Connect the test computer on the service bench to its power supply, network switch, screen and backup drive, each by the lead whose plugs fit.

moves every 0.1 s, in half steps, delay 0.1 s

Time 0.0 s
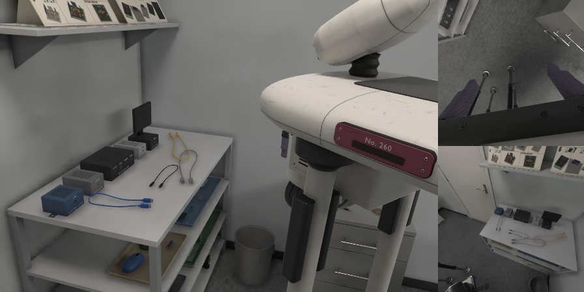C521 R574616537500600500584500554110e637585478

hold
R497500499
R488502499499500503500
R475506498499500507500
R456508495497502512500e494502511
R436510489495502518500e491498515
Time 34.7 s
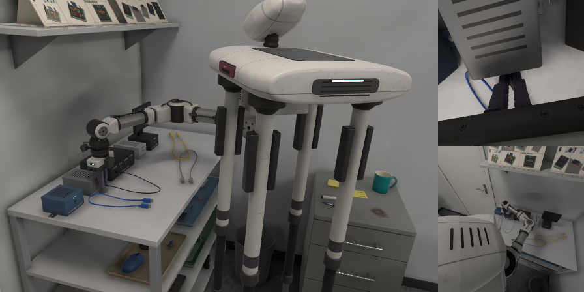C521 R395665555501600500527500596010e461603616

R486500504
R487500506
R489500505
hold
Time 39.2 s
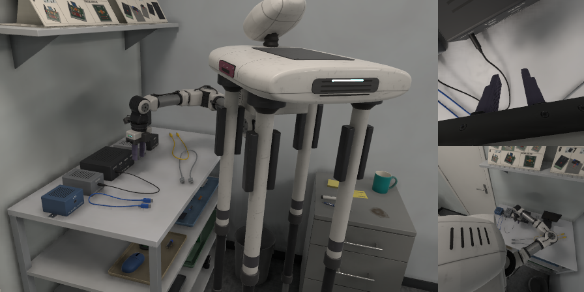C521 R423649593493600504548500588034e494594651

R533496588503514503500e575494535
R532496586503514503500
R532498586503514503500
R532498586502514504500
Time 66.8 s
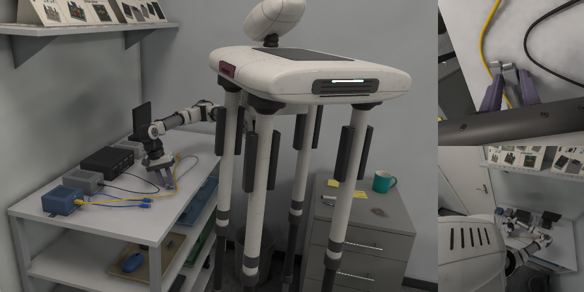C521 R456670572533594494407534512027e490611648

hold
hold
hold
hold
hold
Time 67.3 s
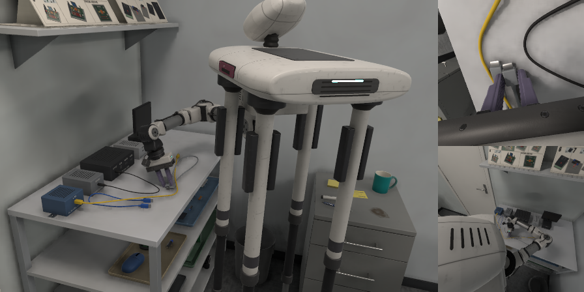C521 R456671572533594494406533512023e490611648

R502504499499500498477
hold
hold
hold
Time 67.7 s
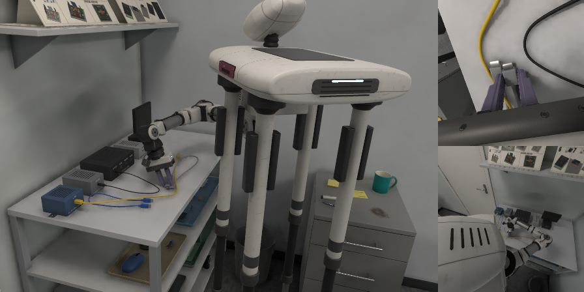C521 R456671572533594494407534512019e490611648

hold
hold
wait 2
R496490502500502504500
R488476503502504510500
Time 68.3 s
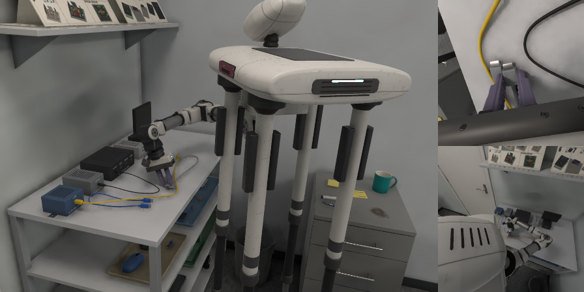C521 R456671572533594494407534512019e489611648

R479466507502508514500
R475466509503510516500
R474470510502514514500
R473472512504520514500e510476507
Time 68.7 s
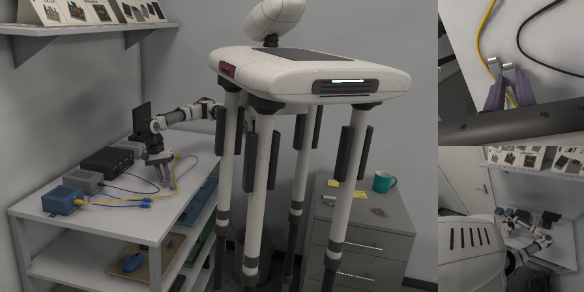C521 R453665573525597494405525517019e491608650

R472476517503524512500
R475478522505526511500
R476482526504528509500
R476480530506530508500
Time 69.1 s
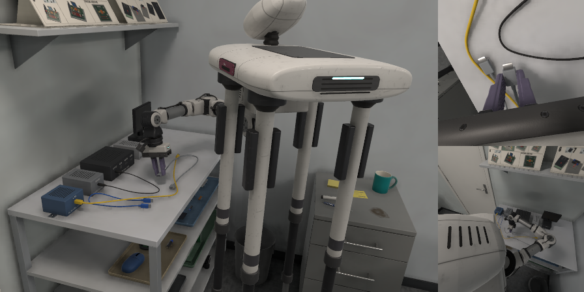C521 R447660576515599493407516532019e494604651

R477484532505530506500e516480511
R481488535505530506500
R481490537505532506500
R481490537504532505500
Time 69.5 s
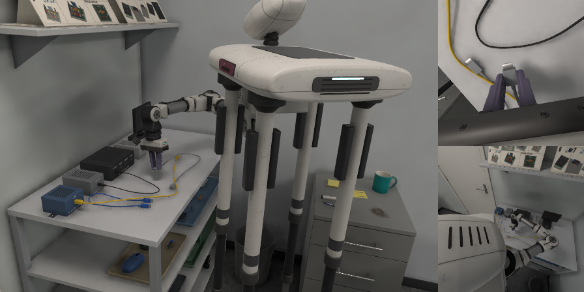C521 R442656583509599495415510552019e497600654

R483492540504530505500
R486494543504528505500
R485496550503528503500e528488514
R483496556503530503500
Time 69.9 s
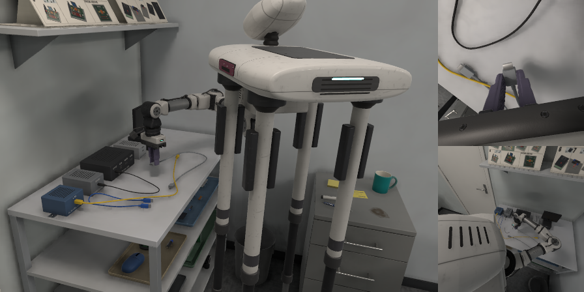C521 R439655591504600496428506569019e502599656

R484498562503530503500
R485498566503530503500
R490498570503528503500
R490496572503528503500e534490511
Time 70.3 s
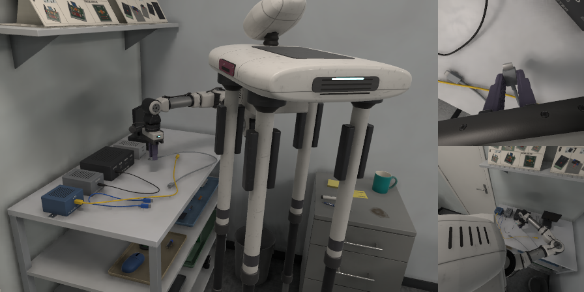C521 R436654603501600498445503583019e508598658

R493496573503528501500
R496498574503530501500
R498498573503528501500
R499500572503526501500
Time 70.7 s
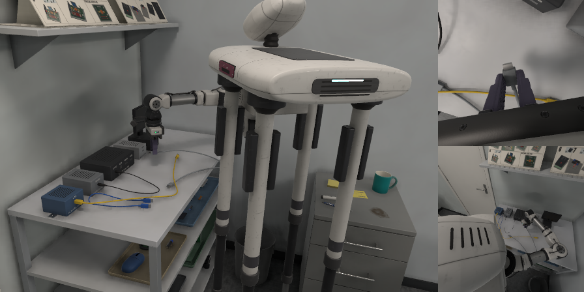C521 R434654618500600499463501593019e515597661

R500500570502526499500e525494506
R503502566500526500500
R507502565500524500500
R510504566500524500500
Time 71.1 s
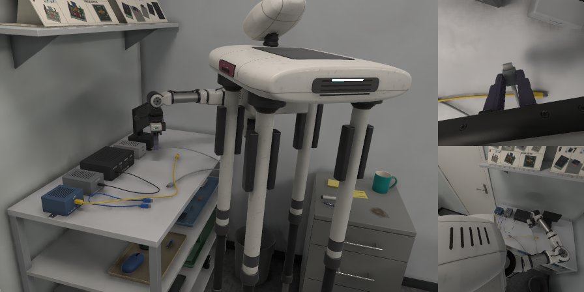C521 R434654633500600500481500598019e520596662

R510506566502522499500e527500506
R512508567502522499500
R510508568500522500500
R510510566500522500500
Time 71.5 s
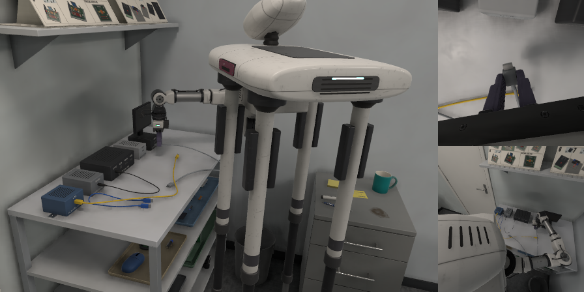C521 R436655647500600500497500600019e525597663

R507510565501520502500e514500502
R507512565501520502500
R504514564500520500500
R501518561500518500500
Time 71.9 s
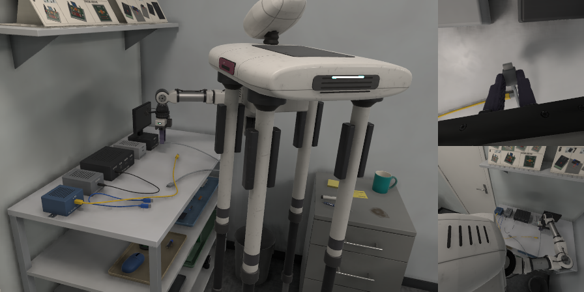C521 R438657660499600500513500599019e529598664

R496518554502514499500
R496516545502512499500
R496514535500510500500
R496512526e496500500
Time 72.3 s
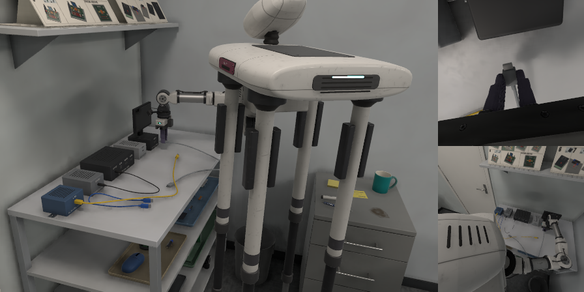C521 R438660672500600500524500597019e528601664

R498506514500504500500
hold
hold
hold
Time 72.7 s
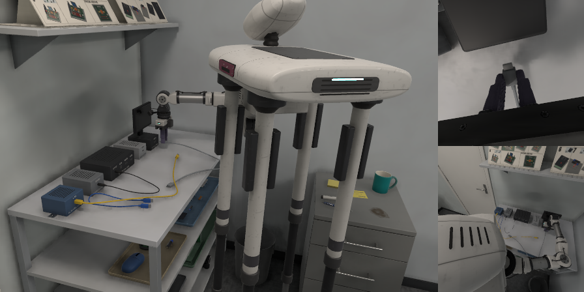C521 R437662675500600500527500596019e527601664

hold
hold
R496504502501498502500
R492508506
R488512508
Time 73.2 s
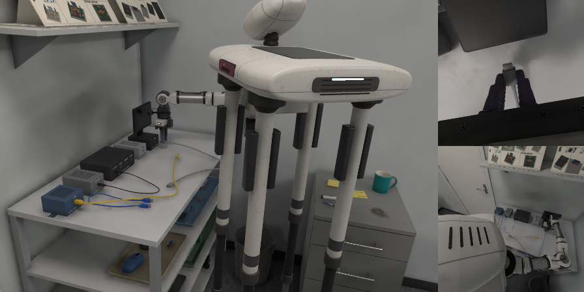C521 R437662675499600500526500596019e527601664

R484512509499498503500
R480508509
R480502509
R484500507
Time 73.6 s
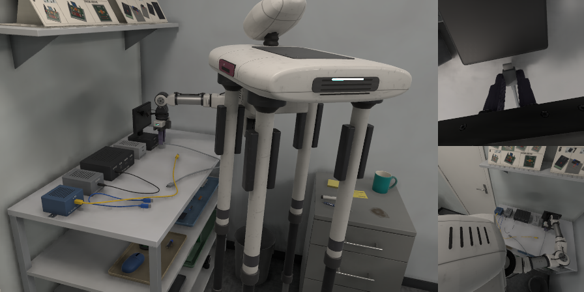C521 R433664677498600500526501597019e525603663

R489500505
hold
hold
hold
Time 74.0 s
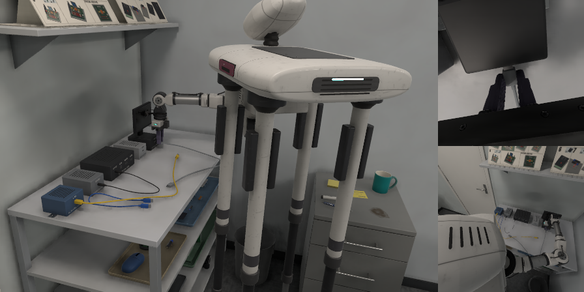C521 R432664678498600500526501597019e522603663

R500498500
R498496501
R496494500
R494496501
R494498501
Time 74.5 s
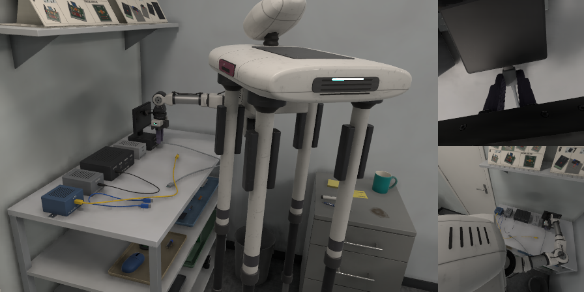C521 R431664678498600500526501597019e522603663

R495498502
R495500502
hold
hold
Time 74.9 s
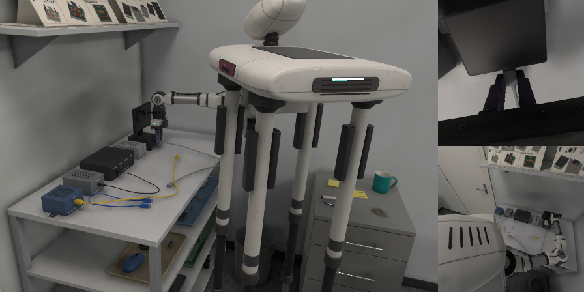C521 R430664678498600500526501597019e520603662

hold
R496496500
R494496501
R492496501
R490496502
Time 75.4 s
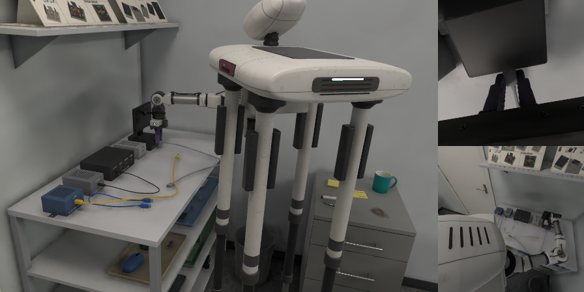C521 R430664678499600500526501597019e520603662

R488498503
R486498504
R486498502
R484498503
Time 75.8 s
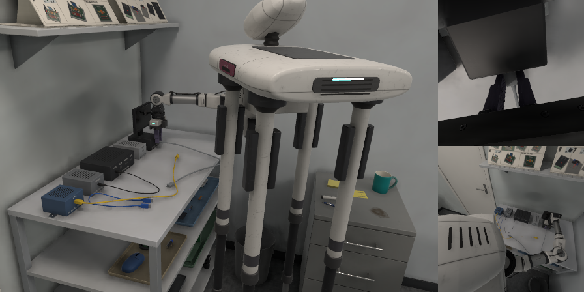C521 R429664679500600499526501597019e518603662

R484498503
R486498502
hold
R489498500
hold
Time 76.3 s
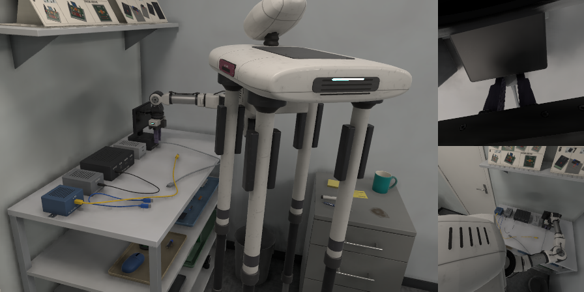C521 R428664679500600499526501597019e517603662

hold
R491498500
R493498499
R496498500
R497498499
R498498496
